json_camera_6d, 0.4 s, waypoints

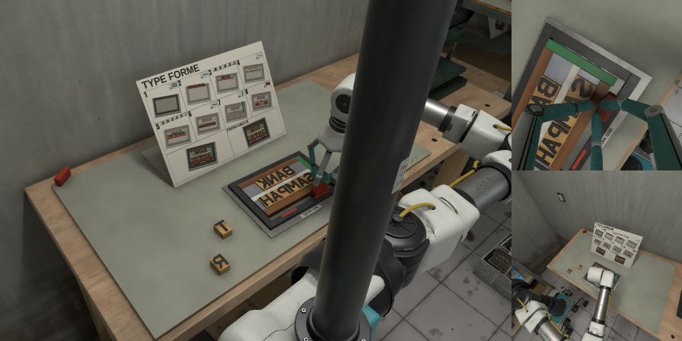R 169 23 1159, -15 64 75, 59 67 -45, 11, tips 0 -12 199, 10 6 199, -10 6 200. Base. Camera 854, 5 -74 -67
{"arm": {"position": [0.169, 0.023, 1.159], "rotation": [0.792, -0.378, 0.479, 0.591, 0.668, -0.451], "gripper": 0.011, "thumb": [0.000, -0.012, 0.199], "index": [0.010, 0.006, 0.199], "middle": [-0.010, 0.006, 0.200]}, "base": [0.000, 0.000, 0.000]}

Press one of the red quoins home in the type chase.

{"arm": {"position": [0.166, 0.017, 1.160], "rotation": [0.792, -0.377, 0.480, 0.573, 0.729, -0.373], "gripper": 0.035, "thumb": [0.000, -0.025, 0.199], "index": [0.022, 0.012, 0.199], "middle": [-0.022, 0.012, 0.199]}, "base": [0.000, 0.000, 0.000]}
